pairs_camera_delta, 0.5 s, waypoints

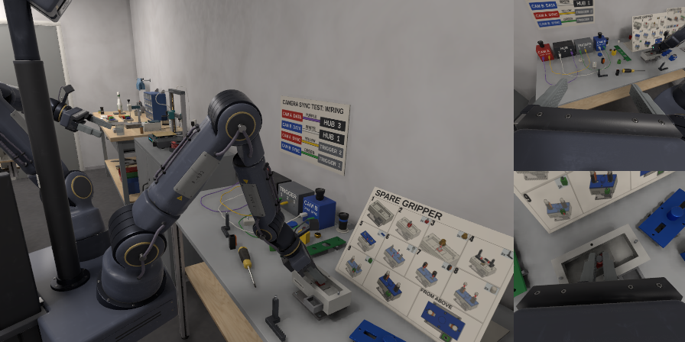R 173 292 915, 64 71 31, 13 30 -95, 11. L -541 -147 1168, 89 38 26, 12 35 -93, 110. Base. Camera 1497, 0 -95 -30

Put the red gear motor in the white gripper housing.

R: position x=+0 y=+0 z=+1 rotation rx=-0.1 ry=+0.1 rz=+0.0 grip=+13 | L: position x=+0 y=+0 z=+0
